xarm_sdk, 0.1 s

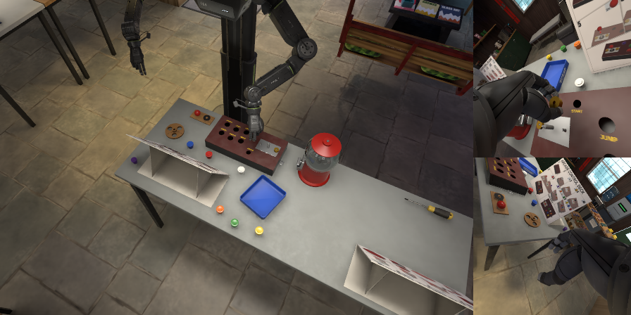R 396 -297 1012, 0 0 -100, 76 65 0, 50, tips 13 8 104, 20 71 106, 5 71 105, -8 34 56, -18 33 50. L 484 386 965, 2 1 -100, -82 -58 -2, 18, tips 13 -23 104, 20 -53 105, 5 -54 105, -8 -36 47, -18 -35 42. Base. Camera 1252 720 2090, -47 -25 -84, -48 88 0
right.set_servo_cartesian([396.4, -297.5, 1012.4, -179.9, -0.1, 130.2])
right.set_gripper_position(523)
right.move_thumb(12.6, 8.3, 104.1)
right.move_index(19.9, 70.5, 105.6)
right.move_middle(5.2, 70.5, 105.1)
right.move_ring(-8.0, 34.0, 55.6)
right.move_little(-18.0, 32.9, 50.0)
left.set_servo_cartesian([484.3, 386.5, 964.8, -179.0, -0.1, -54.8])
left.set_gripper_position(190)
left.move_thumb(13.3, -23.0, 104.0)
left.move_index(20.1, -53.3, 105.2)
left.move_middle(5.5, -53.8, 104.9)
left.move_ring(-8.3, -36.4, 46.6)
left.move_little(-18.5, -35.1, 42.2)
base.move(0.0, 0.0, 0.0)

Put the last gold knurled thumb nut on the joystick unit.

right.set_servo_cartesian([396.2, -297.5, 1012.7, -179.9, -0.2, 130.3])
right.set_gripper_position(531)
right.move_thumb(12.6, 7.4, 104.9)
right.move_index(19.8, 70.7, 105.6)
right.move_middle(5.2, 70.3, 104.9)
right.move_ring(-8.0, 34.0, 55.7)
right.move_little(-17.8, 32.9, 50.1)
left.set_servo_cartesian([467.7, 399.9, 944.5, -179.0, -0.1, -47.9])
left.set_gripper_position(32)
left.move_thumb(14.5, -34.1, 100.9)
left.move_index(19.0, -47.2, 103.4)
left.move_middle(5.2, -49.0, 103.2)
left.move_ring(-8.3, -36.5, 46.3)
left.move_little(-18.1, -34.7, 42.6)
base.move(0.1, 0.0, 0.0)
